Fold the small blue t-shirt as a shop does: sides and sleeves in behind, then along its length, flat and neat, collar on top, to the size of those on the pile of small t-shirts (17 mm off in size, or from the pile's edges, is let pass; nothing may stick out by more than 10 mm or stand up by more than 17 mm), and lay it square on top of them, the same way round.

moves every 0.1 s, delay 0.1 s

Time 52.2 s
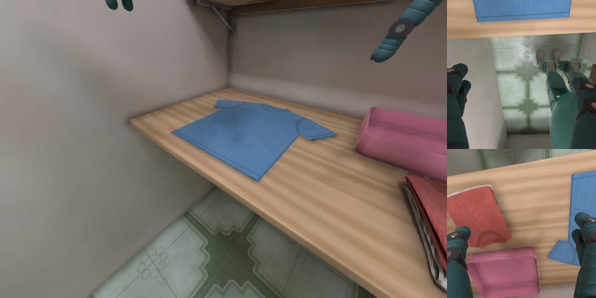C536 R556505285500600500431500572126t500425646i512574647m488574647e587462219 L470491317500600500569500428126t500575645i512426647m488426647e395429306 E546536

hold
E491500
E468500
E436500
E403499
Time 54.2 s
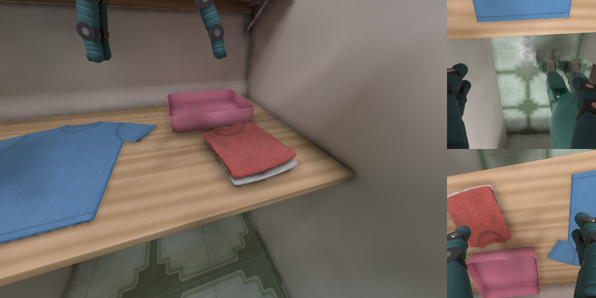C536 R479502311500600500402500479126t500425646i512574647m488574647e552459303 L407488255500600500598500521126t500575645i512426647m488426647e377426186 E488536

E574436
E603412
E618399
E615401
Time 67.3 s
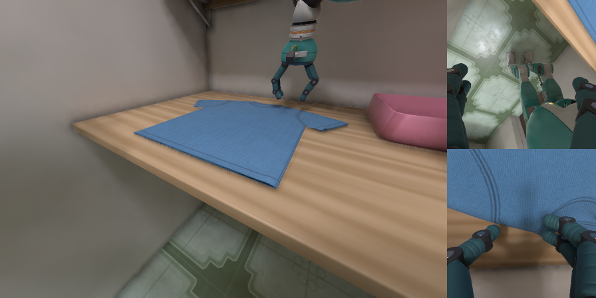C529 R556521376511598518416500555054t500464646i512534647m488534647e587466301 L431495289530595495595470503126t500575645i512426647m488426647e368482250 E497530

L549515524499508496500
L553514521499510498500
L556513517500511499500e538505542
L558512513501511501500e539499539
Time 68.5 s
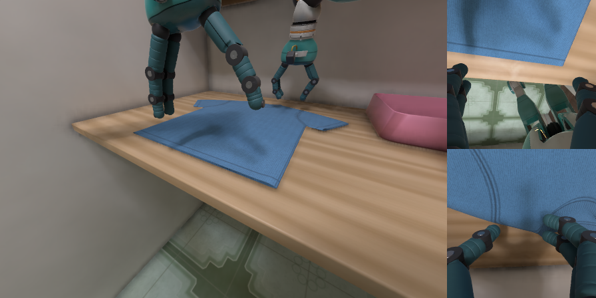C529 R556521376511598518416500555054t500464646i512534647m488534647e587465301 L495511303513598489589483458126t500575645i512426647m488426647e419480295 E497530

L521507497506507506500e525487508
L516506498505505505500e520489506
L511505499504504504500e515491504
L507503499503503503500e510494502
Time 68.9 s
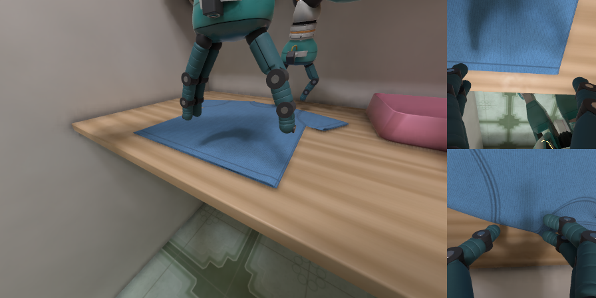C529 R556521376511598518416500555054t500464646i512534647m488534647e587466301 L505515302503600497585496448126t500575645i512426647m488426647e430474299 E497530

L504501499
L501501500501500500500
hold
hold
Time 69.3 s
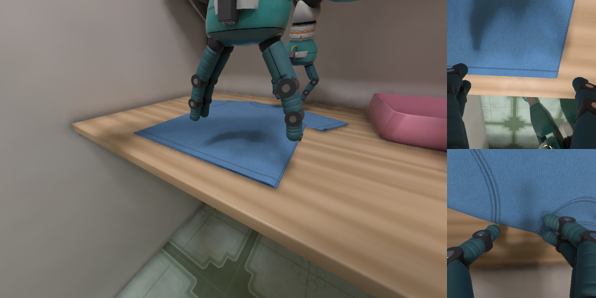C529 R556521376511598518416500555054t500464646i512534647m488534647e587466301 L507516302500600500584500445126t500575645i512426647m488426647e433473300 E497530

hold
R500501500 L500503500t500494500i500506500m500506500e499498500
R501503500499500501500 L500507500t500488500i500512500m500512500e499496501
R501505500498500502500 L500510501500500501500t500488500i500512500m500512500e499496501
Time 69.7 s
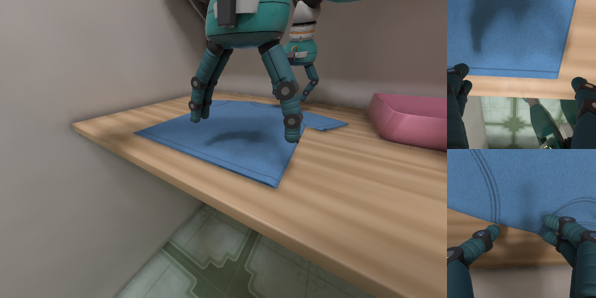C529 R556522376511598517416499555054t500464646i512534647m488534647e587466301 L507517302500600500584500445120t500569646i512432647m488432647e433472300 E497530

R501506500498500502500 L500511501t500490500i500511500m500511500e499497500
R500505500499500502500 L500511500t500493500i500511500m500511500
R499507500498500502500 L498513500501500501500t500495500i500511500m500511500
R499508500498500502500 L499513500t500495500i500511500m500511500
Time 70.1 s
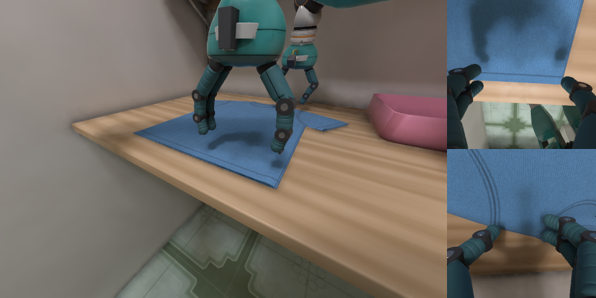C529 R556524376508599515416498555054t500464646i512534647m488534647e586467301 L506522302499600500584501445098t500559646i512444647m488444647e433472300 E497530

R500507500498500502500 L500512500t500494500i500511500m500511500
R501506501498500502500 L500511500t500493500i500511500m500511500
R500506501498500502500 L500510500t500492500i500511500m500511500
R500507500498500502500 L500509500t500491500i500505500m500505500
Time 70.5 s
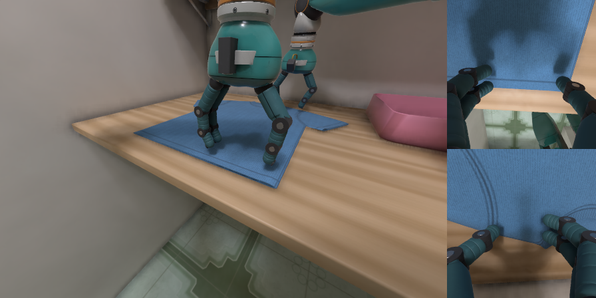C529 R556528376504599511416497555054t500464646i512534647m488534647e584469301 L506527302498600501584502445076t500551646i512459647m488459647e433475299 E497530

R500506500498500502500 L500508500t500491500i500505500m500505500
R500505500 L500506500t500491500i500504500m500504500
R499503500499500501500 L500504500t500491500
R500502500 L500502500t500499499i500504499m500504499
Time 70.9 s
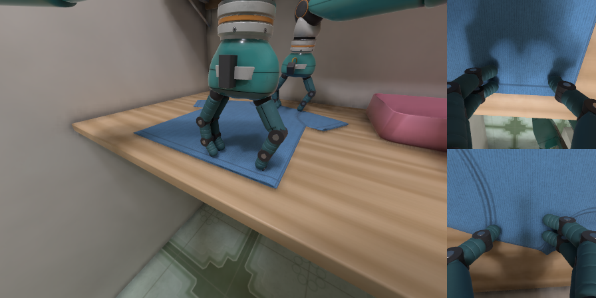C529 R556530376502600509416497555054t500464646i512534647m488534647e583470302 L506530302498600501584502445062t500542646i512463647m488463647e433476299 E497530

Lt500489498i500513498m500513498
Lt500480495i500520496m500520496
Lt500479495i500518496m500518496
Lt500488498i500512498m500512498
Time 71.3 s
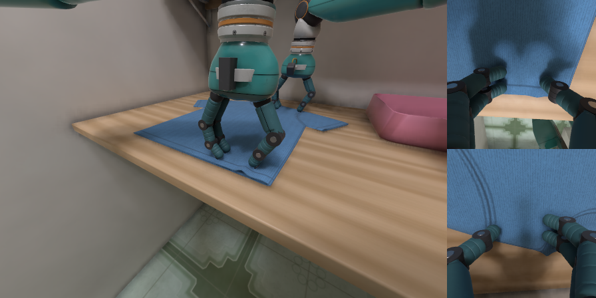C529 R556530376502600509416497555054t500464646i512535647m488534647e583470302 L506530302498600501584502445026t500524642i512480644m488480644e433477299 E497530

Lt500510503i500487503m500487503
Lt500516504i500482504m500482504
hold
hold
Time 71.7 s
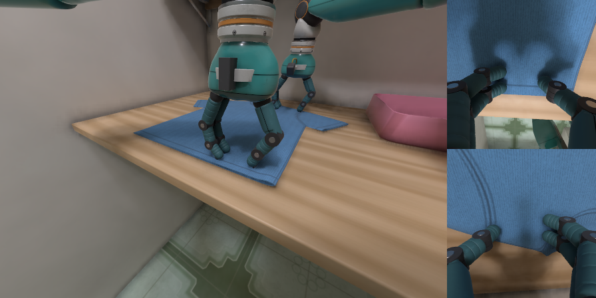C529 R556530376502600509416497555054t500464646i512535647m488534647e583470302 L506530302498600501584502445044t500532645i512470647m488470647e432476299 E497530

hold
Li500498500m500498500
hold
Rt500499499
R500502500 L500501499
R500503500
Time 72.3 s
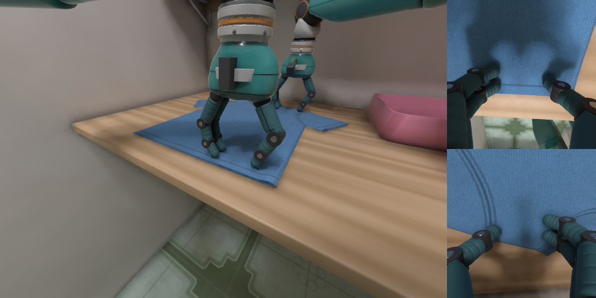C529 R556530376502600509416497555054t500464645i512535647m488534647e583470302 L506530302498600501584502445053t500535645i512465647m488465647e432476299 E497530

R500503500
hold
Rt500500501
Ri500501500
Rt500504501i500495500m500495500 Lt500495500i500505500m500505500
hold
Rt500505500m500495500 Li500505500m500505500
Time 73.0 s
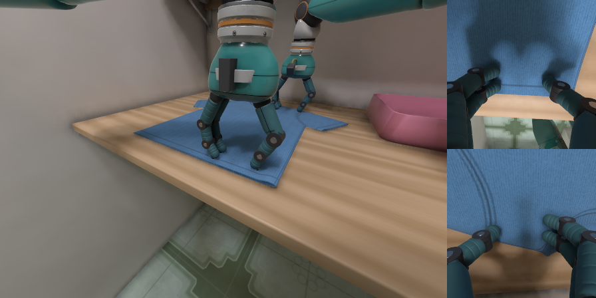C529 R556530376502600509416497555050t500465645i512532647m488532647e583470302 L506531302498600501584502445048t500533645i512468647m488468647e433477299 E497530

Rt500505500i500495500m500496500 Lt500499500i500502500m500502500
Rt500502500i500499500m500499500 Lt500489497i500509498m500509498
Rt500510498i500491498m500491498 Lt500479494i500516496m500516496
Rt500520495i500484496m500484496 Lt500477493i500518495m500518495
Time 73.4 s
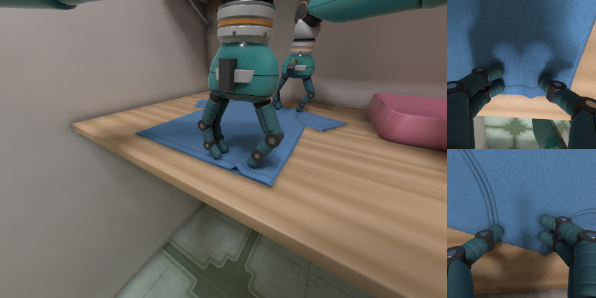C529 R556530376502600509416497555045t500468645i512530647m488529647e583470302 L506531302498600501584502445037t500527644i512473646m488473646e433477299 E497530

Rt500522493i500482495m500482495 Lt500487496i500512497m500512497
Rt500514496i500487497m500488497 Lt500497501i500505500m500505500
Rt500504500i500495500m500495500 Lt500518506i500487504m500487504
Rt500498503i500499502m500500502 Lt500519506i500485504m500485504
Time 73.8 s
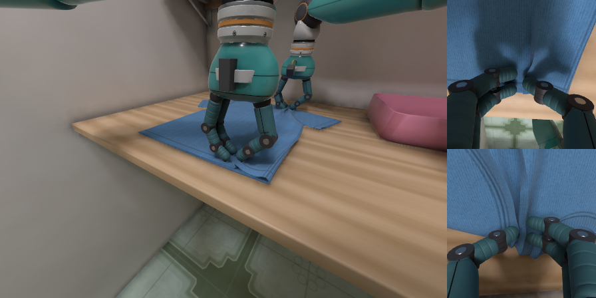C529 R556531376502600509416497555007t500489640i512513643m488512643e583471302 L506531302498600501584502445007t500511640i512487643m488487643e432477299 E497530

Rt500496503i500501502
Rt500496503i500501502m500502502
Rt500496502 Lt500504500
Ri500502501 Lt500503500
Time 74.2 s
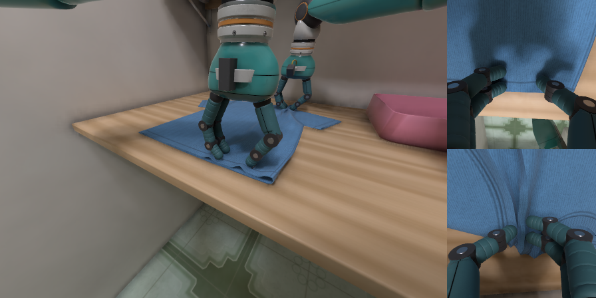C529 R556531376502600509416497555011t500485643i512514645m488513645e583471302 L506530302498600501584502445037t500527645i512473646m488473647e432477299 E497530

Rt500497502i500502501 Lt500503501
hold
Rt500501500i500499500m500498500 L501500500t500510501i500492500m500493500
Rt500510496i500492497m500491497 L501499500t500514500i500490500m500490500
Rt500518491i500485494m500484494 L501498500t500514499
Rt500520491i500484494m500484493 L501497500t500510499m500495500
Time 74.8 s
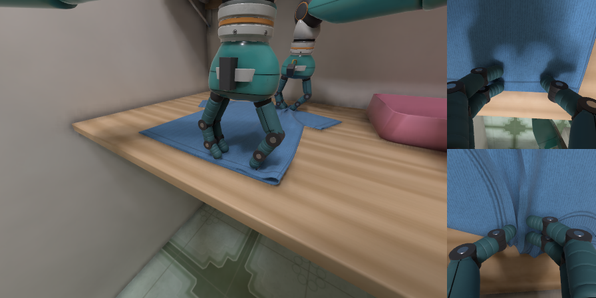C529 R556531376502600509416497555009t500486643i512513645m488512645e583470302 L506530302498600501584502445051t500536646i512468647m488468647e433476299 E497530

Ri500487495m500487494 L500497500t500501500
Rm500487495 L500498500t500497500i500502500m500502500
Rt500515493i500487495 L500499501t500489499i500507499m500507499
Rt500515492m500486494 Lt500496500i500499500m500499500
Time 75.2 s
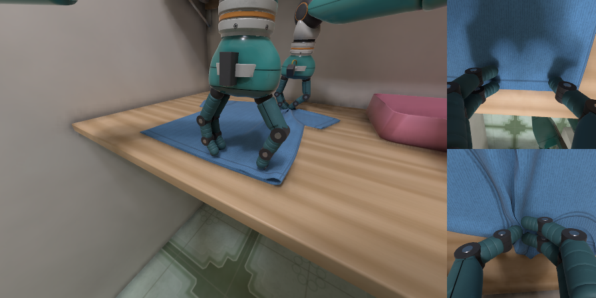C529 R556531376502600509416497555000t500493641i512507644m488507644e583471302 L506529302498600501584502445062t500543645i512463646m488464647e433476299 E497530

Rt500516492 Li500498500
Ri500486494m500485494 L500501500
L499503500
Rt500517491m500485493 L499505500
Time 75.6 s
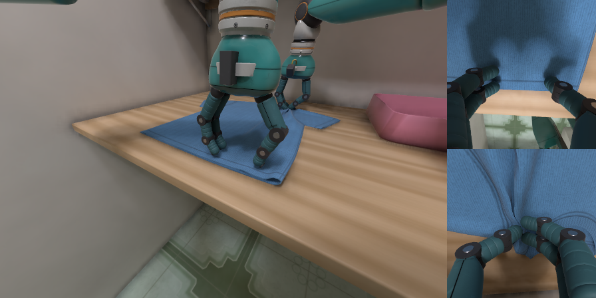C529 R556531376502600509416497555000t500493642i512507644m488507644e583470302 L506529302498600501584502445057t500538645i512464646m488464646e433476299 E497530

L500505500
Ri500486493 L501504500
Rm500485492
Rt500517491m500485493
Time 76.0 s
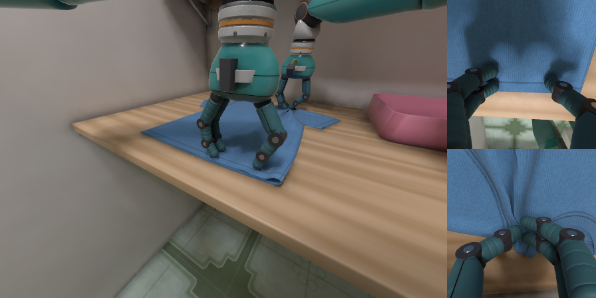C529 R556531376502600509416497555000t500493642i512506644m488506645e583470302 L506531302498600501584502445058t500538645i512463646m488463646e433477299 E497530

Ri500486494
hold
Rt500516491
Ri500486493m500487493 Lt500501501
Lt500495500i500505500m500505500
hold
Lt500495500
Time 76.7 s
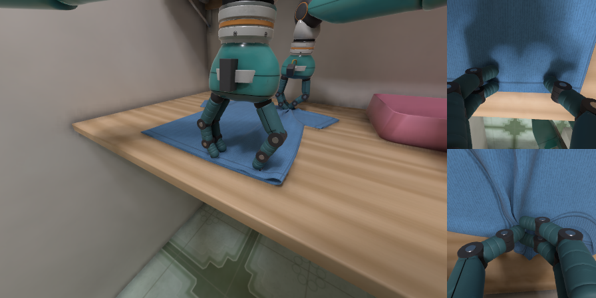C529 R556531376502600509416497555000t500495642i512505645m488503644e583470302 L507531302499600501584502445055t500536645i512465646m488464647e433477299 E497530

Lt500495500i500505500m500505500
Li500505500m500505500
Lt500495500m500505500
Lt500495500i500505500m500505500
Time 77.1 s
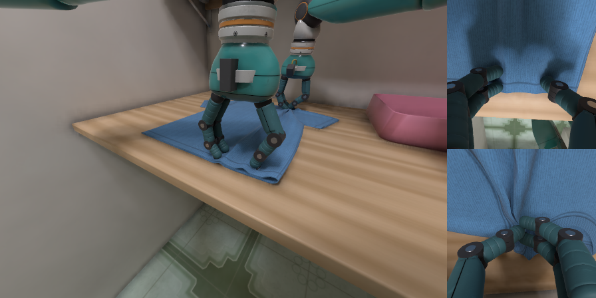C529 R556531376502600509416497555000t500495642i512505645m488503644e583470302 L507531302499600501584502445046t500532645i512470646m488469647e433477299 E497530

Li500505500m500505500
Lt500495500m500505500
Lt500495500i500505500m500505500
Li500505500m500505500
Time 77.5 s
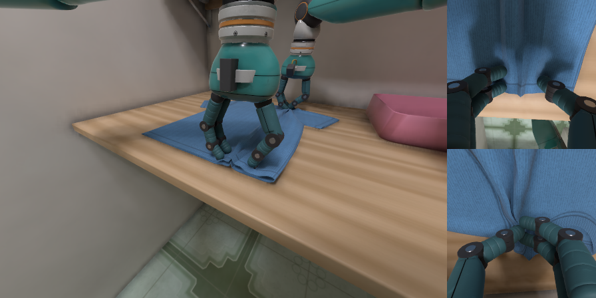C529 R556531376502600509416497555000t500495642i512505645m488503644e583470302 L507531302499600501584502445036t500528645i512474646m488474647e433477299 E497530

Lt500496500m500505500
Lt500496500i500505500m500505500
Lt500496500i500505500m500505500
Lt500496500m500505500
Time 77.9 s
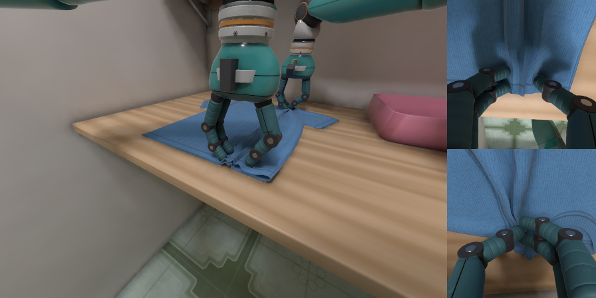C529 R556531376502600509416497555000t500495642i512505645m488503644e583470302 L507531302499600501584502445026t500523645i512480646m488480647e433477299 E497530

Lt500496500i500505500m500505500
Lt500496500i500505500m500505500
Lt500496500i500505500m500505500
Lt500496500i500505500m500505500
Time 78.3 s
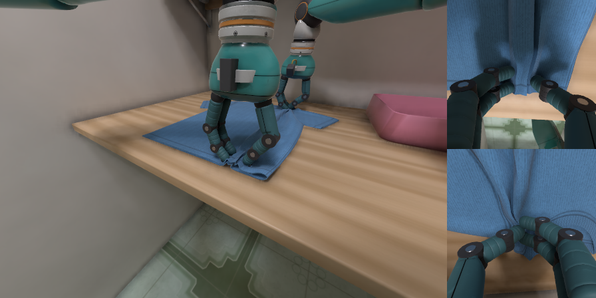C529 R556531376502600509416497555000t500495642i512505645m488503644e583470302 L507531302499600501584502445018t500519645i512484647m488484647e433477299 E497530

Lt500496500i500505500m500505500
L499503500t500496500i500505500m500505500
Lt500496500i500505500m500505500
Lt500495500i500505500m500505500
